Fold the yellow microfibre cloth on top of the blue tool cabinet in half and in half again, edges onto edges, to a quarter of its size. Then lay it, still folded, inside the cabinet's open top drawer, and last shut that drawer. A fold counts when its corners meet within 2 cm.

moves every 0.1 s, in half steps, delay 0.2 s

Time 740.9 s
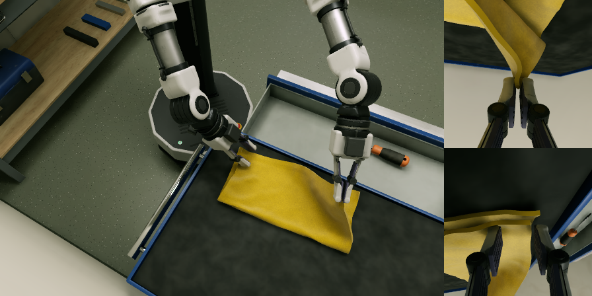C561 R506694353556582490537487592034e448601416 L553671316489564424599500485004e540617432

hold
hold
hold
hold
R494502506486482501500
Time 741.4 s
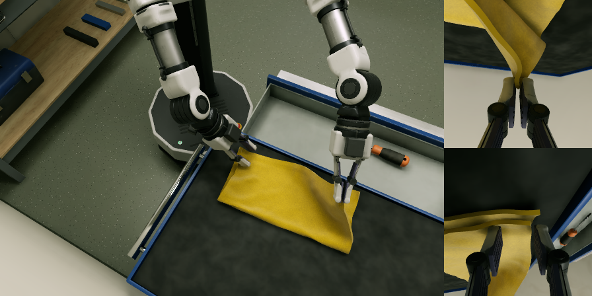C561 R506694353556582490537487592034e448600416 L553671316489564424599500485004e540617432

R492504509474466501500
R495502509477470500500
R497500505
hold
hold
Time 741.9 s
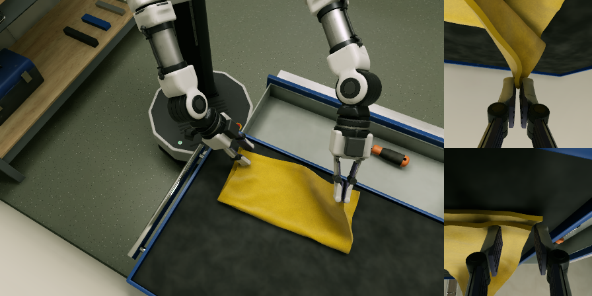C561 R505694354558581489521499598034e448600416 L553671316489564424599500485004e540617432

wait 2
R497500501500500500492
R497500498
R498498496500500500490
R496498495500500500490
R496500495500500500490
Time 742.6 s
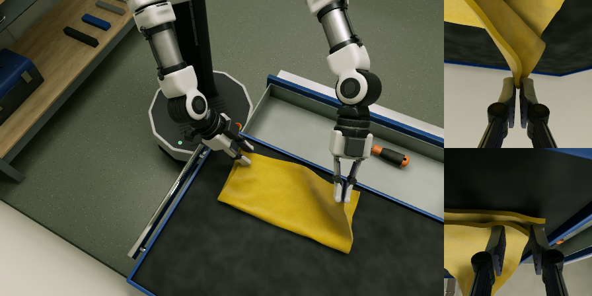C561 R505694353557581488521499598024e448600416 L553671316489564424599500485004e540617432

R495500493500500500492
R495498493500500500493
R495498493
R496498495
hold
